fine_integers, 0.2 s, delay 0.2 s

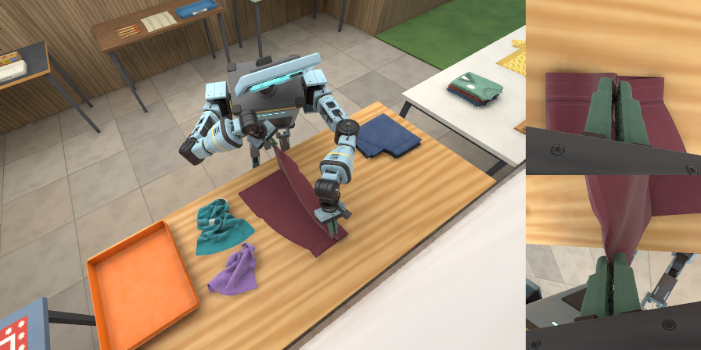R 384 1 1066, -21 43 -88, 44 -76 -48, 4. L 765 193 923, 45 14 -88, 31 -95 0, 6. Base. Camera 1105 -50 1874, -57 -1 -82, 9 99 -8
38394,52,106639,-25666,-6699,1363,364,76475,19320,92282,-29401,-4656,-7470,570,0,0,0

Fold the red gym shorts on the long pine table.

39139,-1514,105866,-25527,-6525,1452,0,76678,18962,92001,-29208,-4592,-7707,696,-5,11,0
